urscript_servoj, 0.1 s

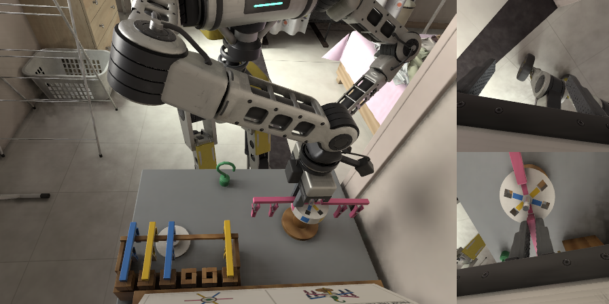R joints 99 22 -112 95 -83 70 1, 444 -70 920, 0 0 -100, 93 -37 0, 11. L joints 48 54 -117 108 -147 48 -82, 219 250 642, 0 0 -100, 26 -97 0, 110. Torso joints 434. Base. Camera 642 -372 1405, -57 34 -74, 43 90 7
servoj([1.7230, 0.3894, -1.9624, 1.6507, -1.4479, 1.2286, 0.0251]) # right
rq_move(230) # right
servoj([0.8344, 0.9428, -2.0437, 1.8787, -2.5599, 0.8448, -1.4226]) # left
rq_move(0) # left
set_torso([0.434])
set_base([0.000, 0.000, 0.0000])

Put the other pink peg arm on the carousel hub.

servoj([1.7136, 0.3877, -1.9676, 1.6450, -1.4552, 1.2223, 0.0236]) # right
rq_move(255) # right
set_base([0.000, 0.000, -0.0002])
